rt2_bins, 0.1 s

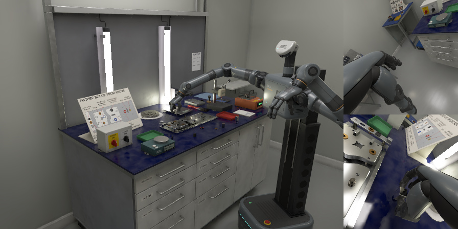R 653 -495 50, 0 1 -100, 96 27 1, 6, tips 17 30 107, 25 61 109, 6 45 63, -14 43 56. L 405 451 327, 0 0 -100, -100 0 0, 96, tips 17 13 122, 29 -106 123, 6 -107 125, -18 -107 121. Base. Camera 1212 1514 733, -24 -92 -32, -97 25 0

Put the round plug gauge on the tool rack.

0 131 139 133 128 128 128 255 128 128 128 128 128 128 128 128 128 128 128 128 128 128 128 128 128 128 0 128 128 128 128 128 128 128 128 128 128 128 128 128 128 128
